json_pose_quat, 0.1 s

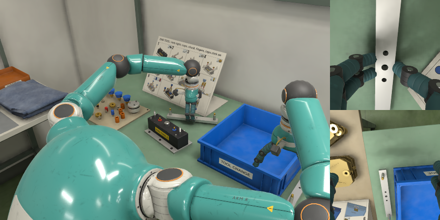R 367 -381 184, 0 0 -100, 0 100 0, 126, tips 0 -75 146, 12 74 147, -12 74 147. L 623 147 19, 0 0 -100, 88 47 0, 19, tips 0 18 145, 12 -18 147, -12 -18 146. Camera -286 -602 774, 60 61 -52, 69 -72 -4
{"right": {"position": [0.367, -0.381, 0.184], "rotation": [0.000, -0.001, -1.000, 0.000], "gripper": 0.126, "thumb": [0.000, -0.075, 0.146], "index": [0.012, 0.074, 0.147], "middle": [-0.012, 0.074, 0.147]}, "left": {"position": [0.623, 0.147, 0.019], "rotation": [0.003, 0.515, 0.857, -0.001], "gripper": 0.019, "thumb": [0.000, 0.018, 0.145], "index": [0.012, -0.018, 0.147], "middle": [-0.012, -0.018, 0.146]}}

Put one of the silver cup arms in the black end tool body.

{"left": {"position": [0.624, 0.146, 0.037], "gripper": 0.005, "thumb": [0.000, -0.012, 0.129], "index": [0.012, 0.006, 0.136], "middle": [-0.012, 0.007, 0.135]}}
